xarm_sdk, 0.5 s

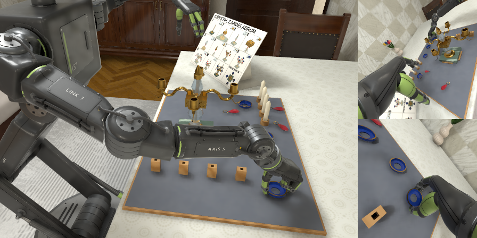R 699 -155 27, 0 0 -100, 92 38 0, 48, tips 15 15 124, 24 79 125, 6 77 125, -10 42 56, -22 42 51. L 379 364 298, 13 -11 -98, -76 63 -18, 96, tips 15 12 123, 24 -106 124, 6 -106 126, -10 -40 66, -22 -39 60. Base. Camera 503 -746 616, -12 83 -54, 99 15 1
right.set_servo_cartesian([699.3, -154.9, 26.6, 180.0, 0.0, 112.6])
right.set_gripper_position(427)
right.move_thumb(15.1, 14.7, 124.4)
right.move_index(24.0, 78.7, 125.4)
right.move_middle(6.3, 77.3, 125.1)
right.move_ring(-10.5, 42.5, 55.9)
right.move_little(-21.8, 41.7, 50.6)
left.set_servo_cartesian([378.6, 364.1, 298.3, -169.9, -0.1, -129.9])
left.set_gripper_position(850)
left.move_thumb(15.0, 12.2, 122.9)
left.move_index(23.7, -105.6, 124.3)
left.move_middle(5.9, -106.1, 125.5)
left.move_ring(-10.1, -40.0, 66.3)
left.move_little(-21.5, -38.7, 59.8)
base.move(0.0, 0.0, 0.0)

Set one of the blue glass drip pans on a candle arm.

right.set_servo_cartesian([699.2, -154.6, 39.8, 180.0, 0.0, 112.6])
right.set_gripper_position(300)
right.move_thumb(16.0, 29.9, 122.4)
right.move_index(22.9, 69.3, 124.6)
right.move_middle(6.3, 70.2, 124.1)
right.move_ring(-10.7, 42.7, 55.7)
right.move_little(-21.0, 40.9, 51.0)
left.set_servo_cartesian([378.7, 364.2, 298.2, -169.9, -0.1, -129.9])
left.move_thumb(14.6, 12.0, 122.5)
left.move_index(24.1, -105.9, 124.0)
left.move_middle(5.8, -106.1, 125.4)
left.move_little(-21.2, -38.7, 59.8)
base.move(0.0, 0.1, 0.0)
